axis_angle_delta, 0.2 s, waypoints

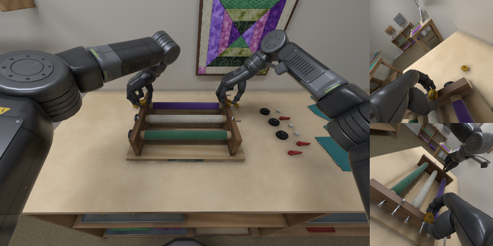R 611 -174 131, 0 0 -100, 0 100 0, 24, tips 17 27 125, 25 65 126, 6 65 125, -10 41 56, -22 42 51. L 613 165 131, 0 0 -100, 10 -99 0, 24, tips 14 -28 125, 24 -67 125, 5 -66 126, -10 -42 56, -22 -41 51. Base. Head 0 36. Camera 156 0 462, 71 0 -71, 0 -100 0

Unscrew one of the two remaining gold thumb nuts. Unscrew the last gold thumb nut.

right position: -0.1 -0.2 -0.1; rotation: -0.01 0.01 -1.00 25.9; gripper: 2.6; thumb: -0.1 -0.1 0.0; index: -0.1 0.1 0.0; middle: 0.0 0.2 0.0; ring: 0.0 0.0 0.0; little: 0.0 0.0 0.0
left position: -0.1 0.0 0.0; rotation: 0.00 0.00 -1.00 26.2; gripper: 2.7; thumb: 0.0 0.1 -0.1; index: 0.0 -0.2 -0.1; middle: 0.0 -0.2 0.0; ring: 0.0 0.1 0.1; little: 0.0 0.0 0.0
base: 0.0 0.0 0.0
